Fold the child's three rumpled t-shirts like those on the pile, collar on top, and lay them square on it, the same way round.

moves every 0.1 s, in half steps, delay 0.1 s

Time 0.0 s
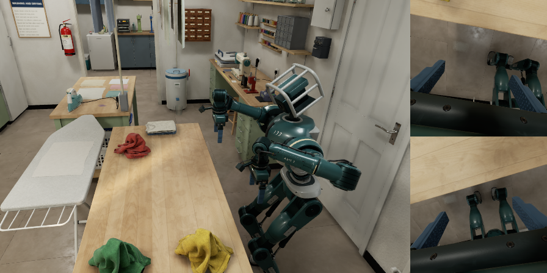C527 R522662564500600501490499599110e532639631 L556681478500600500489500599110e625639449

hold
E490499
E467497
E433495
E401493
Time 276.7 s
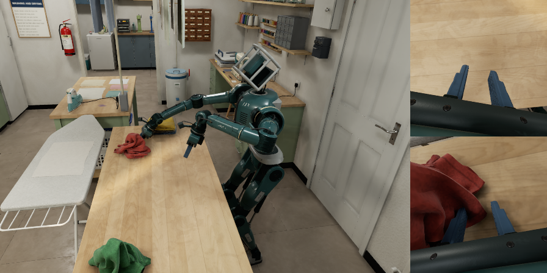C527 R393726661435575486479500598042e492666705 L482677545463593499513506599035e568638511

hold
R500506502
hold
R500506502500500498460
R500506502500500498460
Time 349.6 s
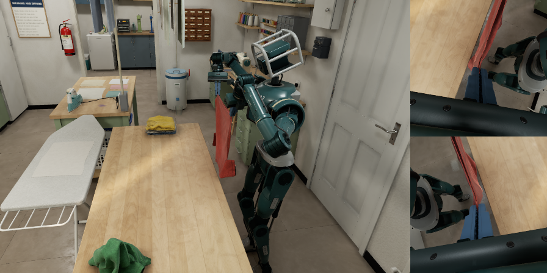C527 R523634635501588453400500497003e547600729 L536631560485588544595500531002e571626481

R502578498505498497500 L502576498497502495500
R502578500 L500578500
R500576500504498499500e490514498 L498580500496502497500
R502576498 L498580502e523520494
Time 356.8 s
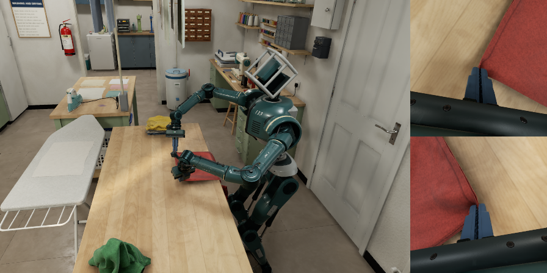C527 R459719623499588452402508517003e510645699 L473717549483588544586491550002e552675497

R447504489500514502500 L445504489502486500500
R447504489500514502500 L445504491502486502500e471490528
R455504493498512500500 L455504493500488502500
R461504492498510500500 L462502494500490500500
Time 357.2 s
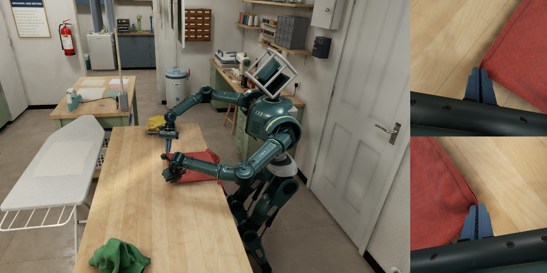C527 R448720621494587452404508527003e507648691 L461718546479587544581491558002e546674503

R475504494500508500500 L476502496500492500500
R485500495 L484500497
L492500499
R498500500
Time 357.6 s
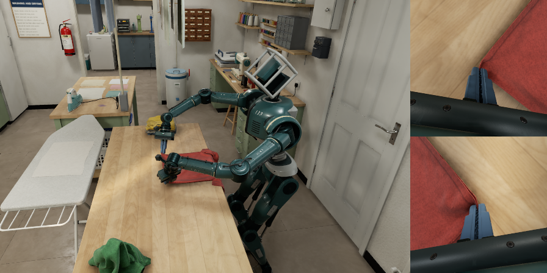C527 R442720620492587452406509532003e505650687 L455719545476587543578491562002e542673507

hold
hold
hold
hold
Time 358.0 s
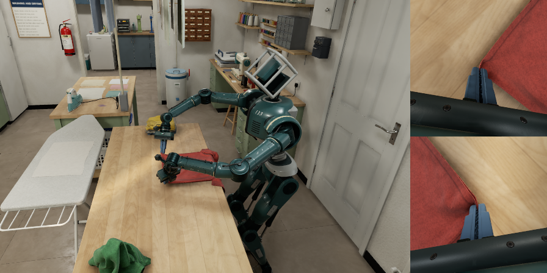C527 R442720620492587452406509532003e505650686 L455719545476587543578491562002e542673507

hold
hold
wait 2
B502499500
B512497500
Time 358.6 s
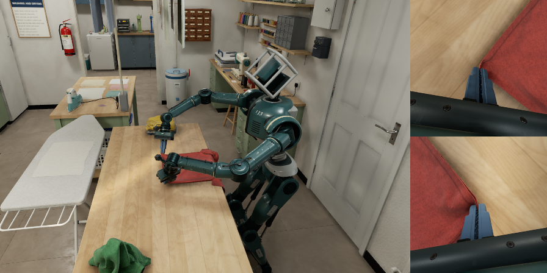C527 R442720620492587452406509532003e505650686 L455719545476587543578491562002e542673507

B525493500
B533491500
B529492500
B516496500
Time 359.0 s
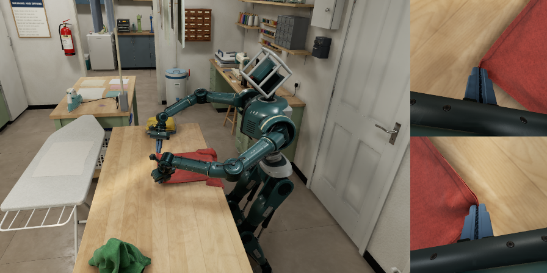C527 R433721620492587452406509532003e496650687 L446719546476587543578491562002e533673508

hold
hold
hold
hold
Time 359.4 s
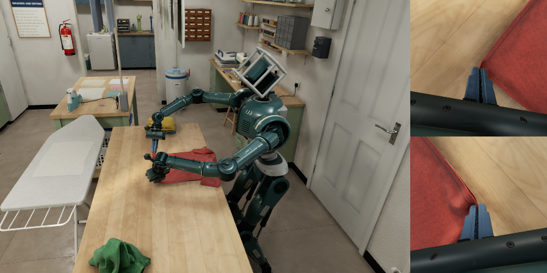C527 R429720621492587451406509532003e492650687 L442719546476587543578491562002e529673508

hold
hold
hold
hold
R496500499 L496500499
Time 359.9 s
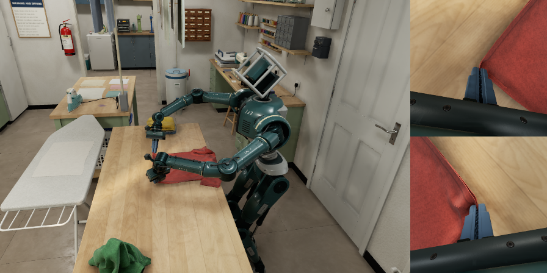C527 R429720621492587452406509532003e492650687 L442719546476587543578491562002e529673508

R494500499500500502500 L492500501500500502500
R488502498499502504500 L484502499499498504500
R482502499497502504500 L476504498501498506500
R474504498497502506500 L466504499501498508500
